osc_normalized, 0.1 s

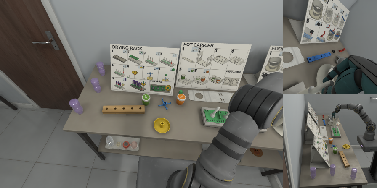R 448 -436 182, 1 0 -100, 38 -93 0, 0, tips 7 29 105, 16 46 105, 6 37 59. Base. Head 5 50. Camera 17 165 679, 64 6 -77, 9 -100 0

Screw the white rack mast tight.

[0.000, 0.000, 0.000, 0.000, 0.000, 0.000, 1.00, 0.000, 0.000, 0.000, 0.000, 0.000, 0.000, 0.000, 0.000, 0.000, 0.000, 0.000, 0.000, 0.000, 0.000]
